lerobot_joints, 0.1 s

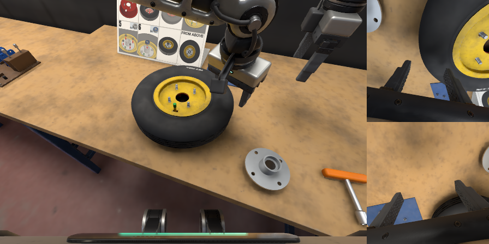R joints 95 56 -79 94 94 -105 149, 461 -301 182, 0 0 -100, -94 34 0, 96. L joints 113 -3 -106 90 -78 64 45, 403 -123 132, 19 -17 -97, 71 71 1, 62. Torso joints 344. Base. Head 0 54. Camera 113 0 407, 59 0 -81, 0 -100 0
{"right_j1.pos": 94.9, "right_j2.pos": 56.2, "right_j3.pos": -79.2, "right_j4.pos": 94.1, "right_j5.pos": 93.6, "right_j6.pos": -104.6, "right_j7.pos": 148.8, "right_grip.pos": 88, "left_j1.pos": 112.6, "left_j2.pos": -2.8, "left_j3.pos": -106.5, "left_j4.pos": 89.8, "left_j5.pos": -77.6, "left_j6.pos": 63.6, "left_j7.pos": 44.8, "left_grip.pos": 56, "t1.pos": 343.9, "forward.pos": 0.0, "left.pos": 0.0, "turn_left.pos": 0.0, "pan.pos": 0.0, "tilt.pos": 53.9}

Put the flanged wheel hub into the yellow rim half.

{"right_j1.pos": 94.8, "right_j2.pos": 56.1, "right_j3.pos": -79.2, "right_j4.pos": 94.1, "right_j5.pos": 93.6, "right_j6.pos": -104.6, "right_j7.pos": 148.8, "right_grip.pos": 88, "left_j1.pos": 108.5, "left_j2.pos": 0.4, "left_j3.pos": -103.5, "left_j4.pos": 95.6, "left_j5.pos": -81.3, "left_j6.pos": 57.7, "left_j7.pos": 25.2, "left_grip.pos": 56, "t1.pos": 343.9, "forward.pos": 0.1, "left.pos": 0.0, "turn_left.pos": 0.0, "pan.pos": 0.0, "tilt.pos": 53.9}
